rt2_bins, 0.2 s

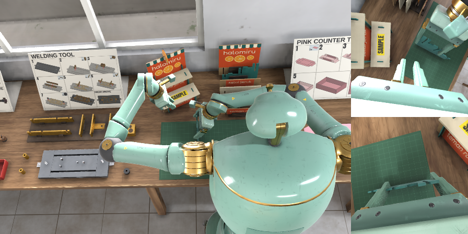R 373 250 73, 0 48 -88, 100 0 0, 99. L 426 350 182, 11 -40 -91, -97 -25 0, 20. Base. Camera -429 197 1507, 51 9 -86, 1 -100 -10

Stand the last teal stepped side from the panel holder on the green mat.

0 128 119 143 128 128 128 8 128 128 128 128 128 128 209 128 128 128
